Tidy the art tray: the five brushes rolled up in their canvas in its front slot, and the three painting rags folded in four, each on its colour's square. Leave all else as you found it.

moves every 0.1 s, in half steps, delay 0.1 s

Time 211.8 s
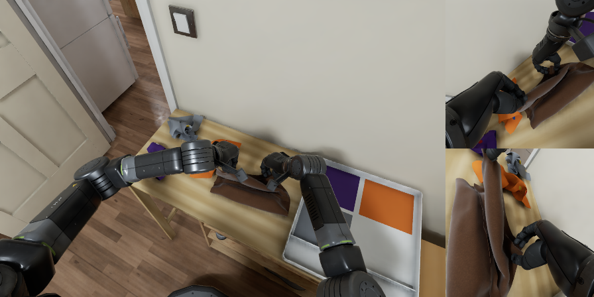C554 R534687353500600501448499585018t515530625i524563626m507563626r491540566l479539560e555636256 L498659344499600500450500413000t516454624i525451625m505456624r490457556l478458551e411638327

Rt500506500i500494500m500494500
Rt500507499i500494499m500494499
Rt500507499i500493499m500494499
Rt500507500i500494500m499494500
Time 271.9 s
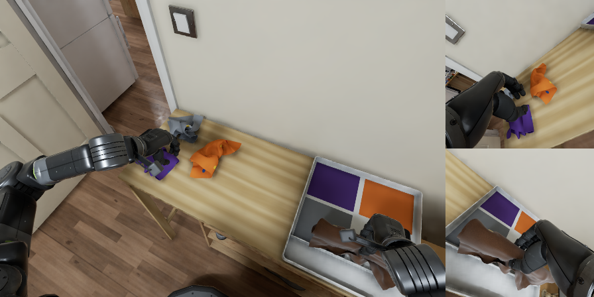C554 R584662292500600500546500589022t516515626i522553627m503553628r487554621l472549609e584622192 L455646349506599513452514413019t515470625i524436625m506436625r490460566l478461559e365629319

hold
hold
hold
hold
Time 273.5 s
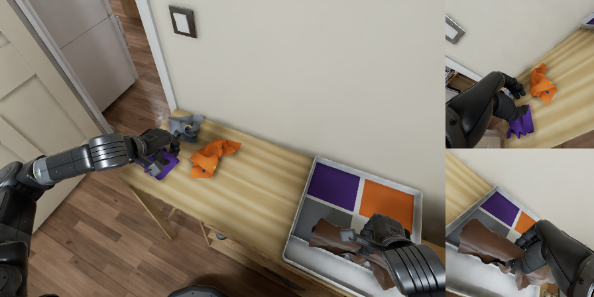C554 R584662292500600501546500589022t516515626i522553627m503553628r487554621l472549609e584622192 L455646349506599513452514413019t515470625i524436625m506436625r490460566l478461559e365629319

hold
hold
hold
hold
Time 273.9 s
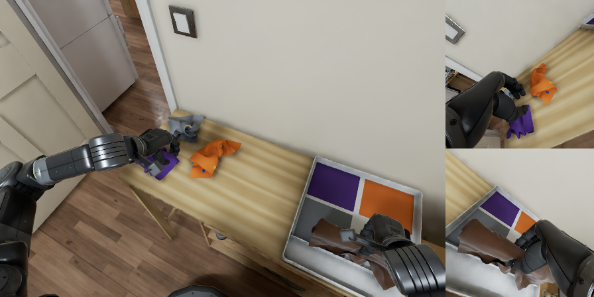C554 R584662292500600501546500589022t516515626i522553627m503553628r487554621l472549609e584622192 L455646349506599513452514413019t515470625i524436625m506436625r490460566l478461559e365629319

hold
hold
hold
hold
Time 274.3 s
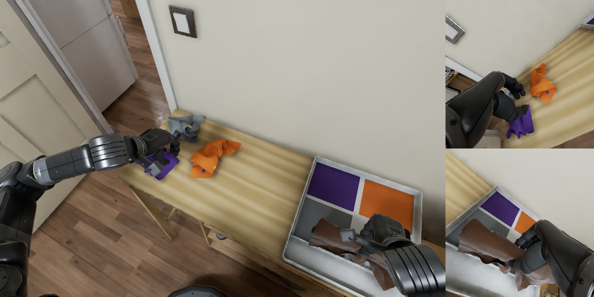C554 R584662292500600501546500589022t516515626i522553627m503553628r487554621l472549609e584622192 L455646349506599513452514413019t515470625i524436625m506436625r490460566l478461559e365629319

hold
hold
hold
hold
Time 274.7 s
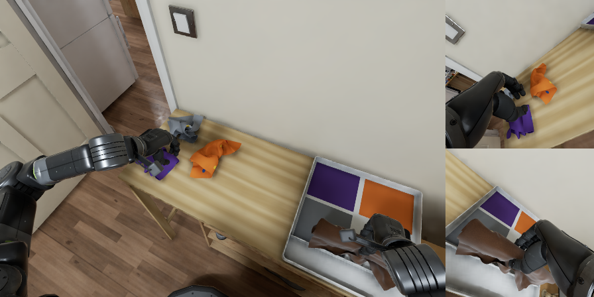C554 R584662292500600501546500589022t516515626i522553627m503553628r487554621l472549609e584622192 L455646349506599513452514413019t515470625i524436625m506436625r490460566l478461559e365629319

hold
hold
hold
hold
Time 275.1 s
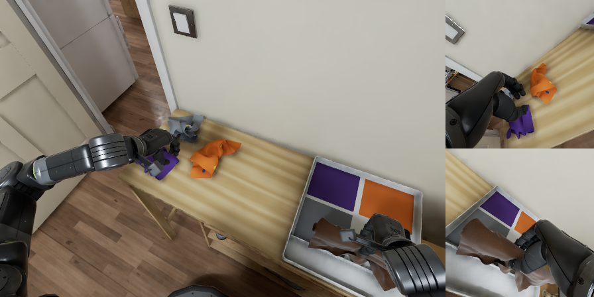C554 R584662292500600501546500589022t516515626i522553627m503553628r487554621l472549609e584622192 L455646349506599513452514413019t515470625i524436625m506436625r490460566l478461559e365629319

hold
hold
hold
hold
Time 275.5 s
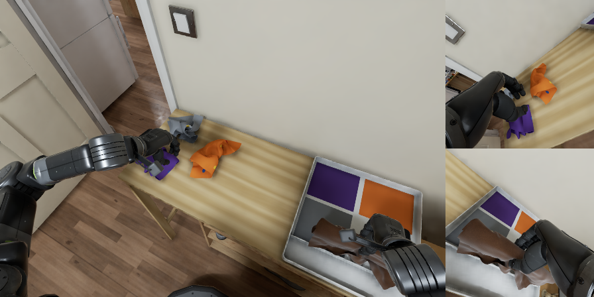C554 R584662292500600501546500589022t516515626i522553627m503553628r487554621l472549609e584622192 L455646349506599513452514413019t515470625i524436625m506436625r490460566l478461559e365629319

hold
hold
hold
hold
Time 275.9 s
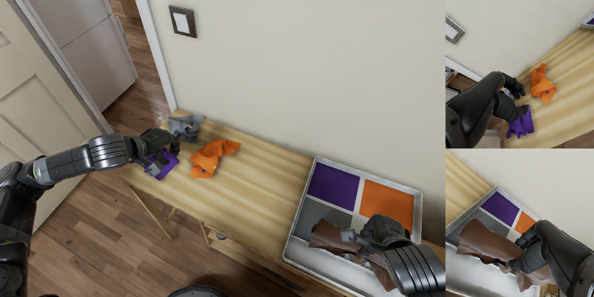C554 R584662292500600501546500589022t516515626i522553627m503553628r487554621l472549609e584622192 L455646349506599513452514413019t515470625i524436625m506436625r490460566l478461559e365629319

hold
hold
hold
hold
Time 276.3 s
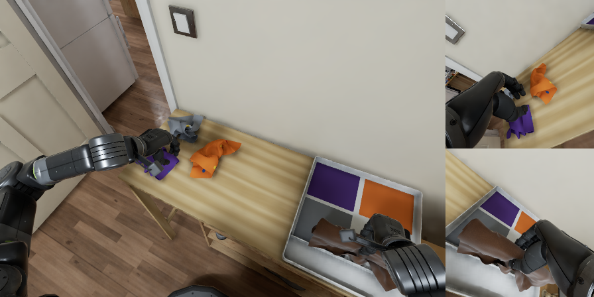C554 R584662292500600501546500589022t516515626i522553627m503553628r487554621l472549609e584622192 L455646349506599513452514413019t515470625i524436625m506436625r490460566l478461559e365629319

hold
hold
hold
hold
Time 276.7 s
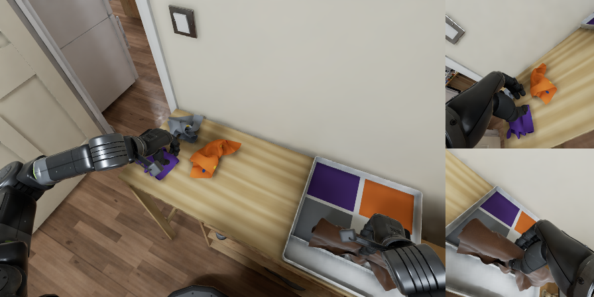C554 R584662292500600501546500589022t516515626i522553627m503553628r487554621l472549609e584622192 L455646349506599513452514413019t515470625i524436625m506436625r490460566l478461559e365629319

hold
hold
hold
hold
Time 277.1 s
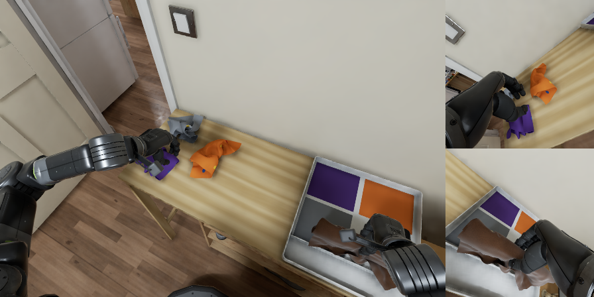C554 R584662292500600501546500589022t516515626i522553627m503553628r487554621l472549609e584622192 L455646349506599513452514413019t515470625i524436625m506436625r490460566l478461559e365629319

hold
hold
hold
hold
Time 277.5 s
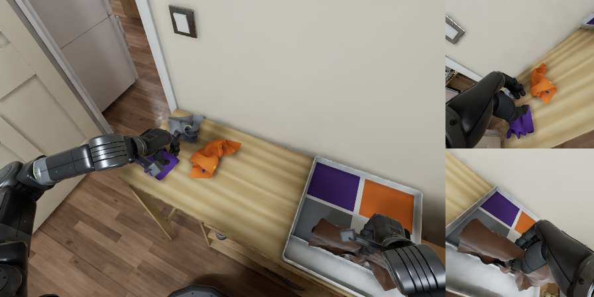C554 R584662292500600501546500589022t516515626i522553627m503553628r487554621l472549609e584622192 L455646349506599513452514413019t515470625i524436625m506436625r490460566l478461559e365629319

hold
hold
R499490503
R498480507
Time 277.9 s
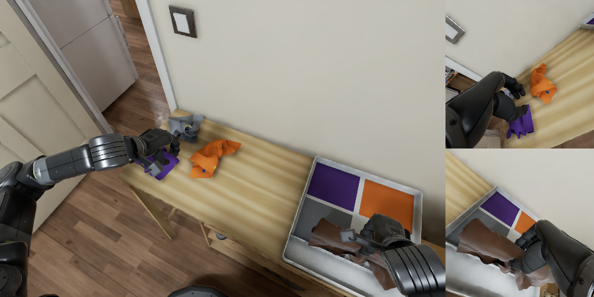C554 R584662292500600501546500589022t516515626i522553627m503553628r487554621l472549609e584622192 L455646349506599513452514413019t515470625i524436625m506436625r490460566l478461559e365629319

R500472511
R499470515
R501472521
R508478527
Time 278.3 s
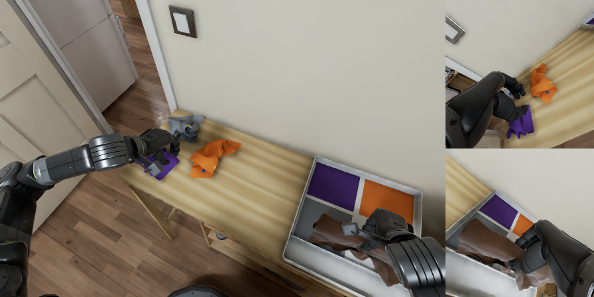C554 R584657294500600501546500589022t516515626i522553627m503553628r487554621l472549609e584622195 L455646349506599513452514413019t515470625i524436625m506436625r490460566l478461559e365629319

R511488530
R513494529
R515500529
R514504527
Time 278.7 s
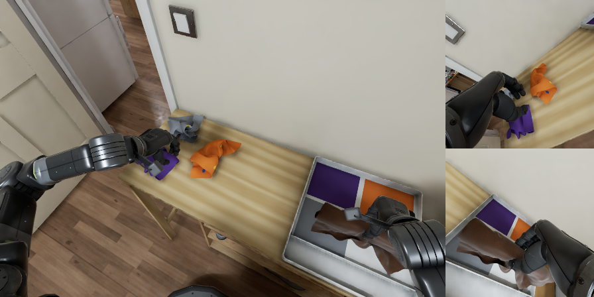C554 R586654300500600500546500589022t516515626i522553627m503553628r487554621l472549609e584623202 L455646349506599513452514413019t515470625i524436625m506436625r490460566l478461559e365629319

R509512520
R503522509
R497530499
R493530492
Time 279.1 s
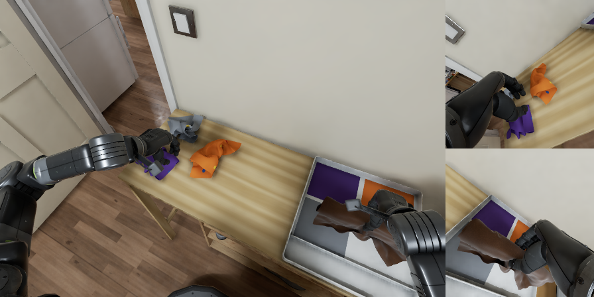C554 R589658305500600500546500589022t516515626i522553627m503553628r487554621l472549609e583625206 L455646349506599512452514413019t515470625i524436625m506436625r490460566l478461559e365629319

R490528484
R489526481e501498478
R487522477
R485518476
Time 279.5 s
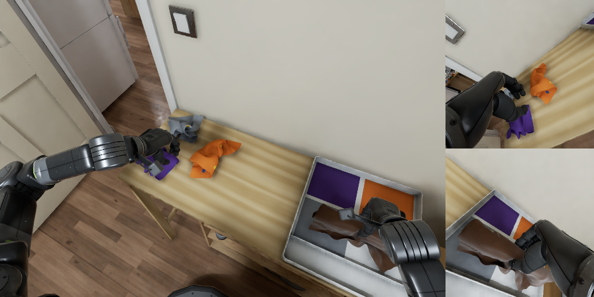C554 R587665303500600500546500589022t516515626i522553627m503553628r487554621l472549609e583626203 L455646349506599512452514413019t515470625i524436625m506436625r490460566l478461559e365629319

R484516474
R484514474
R483512472
R483512472
